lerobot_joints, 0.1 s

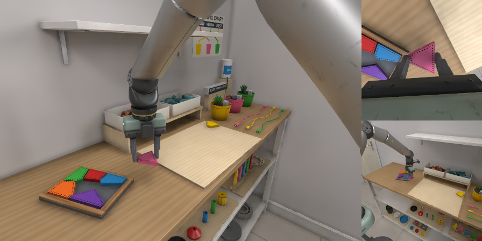R joints -5 38 -16 95 13 49 15, 585 -68 79, 0 0 -100, -52 -85 0, 53. Torso joints 501. Base. Camera 178 301 401, 57 -74 -36, -79 -62 3
{"j1.pos": -4.8, "j2.pos": 37.6, "j3.pos": -16.5, "j4.pos": 95.3, "j5.pos": 13.1, "j6.pos": 49.2, "j7.pos": 14.6, "grip.pos": 48, "t1.pos": 500.6, "forward.pos": 0.0, "left.pos": 0.0, "turn_left.pos": 0.0}

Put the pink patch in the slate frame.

{"j1.pos": -9.1, "j2.pos": 38.2, "j3.pos": -18.3, "j4.pos": 94.6, "j5.pos": 14.7, "j6.pos": 49.7, "j7.pos": 25.0, "grip.pos": 46, "t1.pos": 500.6, "forward.pos": 0.0, "left.pos": 0.0, "turn_left.pos": 0.0}
